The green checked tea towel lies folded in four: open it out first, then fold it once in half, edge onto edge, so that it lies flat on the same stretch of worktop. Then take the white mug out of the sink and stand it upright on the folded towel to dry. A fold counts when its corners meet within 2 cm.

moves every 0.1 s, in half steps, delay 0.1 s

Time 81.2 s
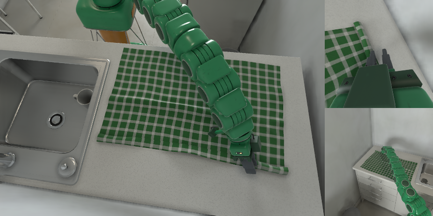C569 R564655258540569440458455421022e505603358

R436500505515500517500
R438502505515500517500
R440502504513498517500
R449500503512498514500
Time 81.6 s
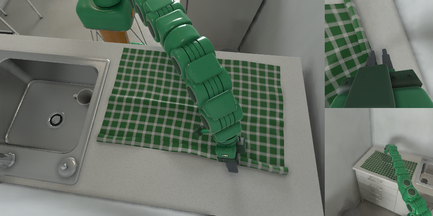C569 R550655259532579448465459416022e499598355

R471500503
R490500500
hold
hold
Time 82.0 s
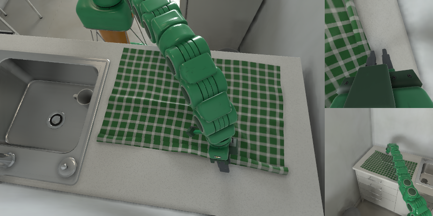C569 R545655259529582451467460414022e497597354

R482488507503500505509
R461476513508498510523
R437470521514494515500
R416474528519494518516
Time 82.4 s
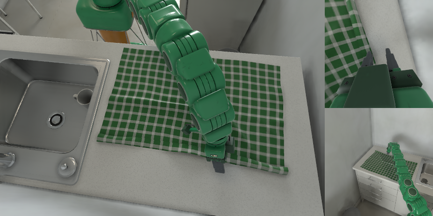C569 R540652261525585455470462412045e495593354

R403482533525492521500
R398488535525492521510
R394498536527492519500
R396504536528490515504
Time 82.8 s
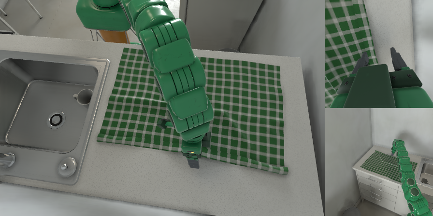C569 R519648269515594470480473406066e486583352

R410514529528490503500
R431522524528492491500
R455522514523496486500
R474516508515498486500
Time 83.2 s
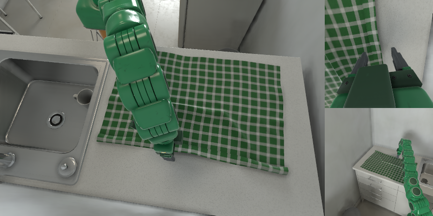C569 R501652275518598490486492401070e473581348

R489510502507498493500
hold
hold
hold
